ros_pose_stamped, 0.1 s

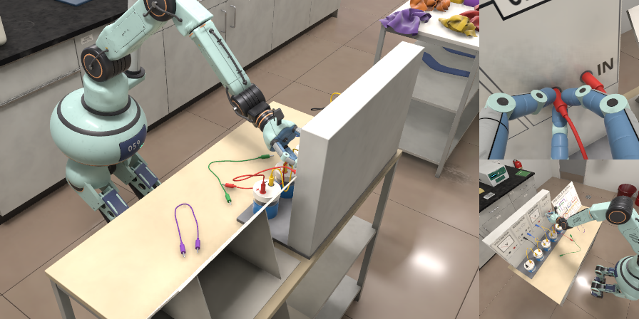R 722 -139 216, 88 -39 -26, -45 -54 -71, 8, tips 0 -13 144, 10 6 143, -10 7 144. Base. Camera 1027 -1092 984, -37 70 -61, 88 48 2
pose: {position: {x: 0.7218, y: -0.1392, z: 0.2157}, orientation: {x: -0.643, y: 0.464, z: -0.596, w: 0.126}}
gripper: {position: 0.0078}
thumb: {thumb_x: 0.0000, thumb_y: -0.0125, thumb_z: 0.1443}
index: {index_x: 0.0096, index_y: 0.0058, index_z: 0.1432}
middle: {middle_x: -0.0098, middle_y: 0.0067, middle_z: 0.1438}
base: {forward: 0.0000, left: 0.0000, turn_left: 0.000}

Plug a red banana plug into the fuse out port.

pose: {position: {x: 0.7225, y: -0.1401, z: 0.2147}, orientation: {x: -0.644, y: 0.465, z: -0.595, w: 0.125}}
gripper: {position: 0.0000}
thumb: {thumb_x: 0.0000, thumb_y: 0.0033, thumb_z: 0.1355}
index: {index_x: -0.0093, index_y: -0.0058, index_z: 0.1301}
middle: {middle_x: 0.0103, middle_y: -0.0059, middle_z: 0.1296}
